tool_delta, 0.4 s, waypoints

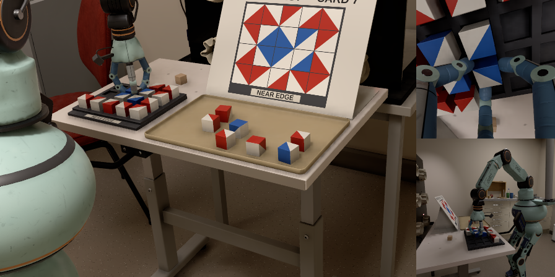R -256 551 1421, 1 100 1, -21 -1 98, 36, tips 0 -25 147, 23 13 146, -22 13 146. Base. Camera 1312, -4 45 89, 100 9 0

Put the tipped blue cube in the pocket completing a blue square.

R500502500500500500508t500495500i503502500m497502500 B500500500
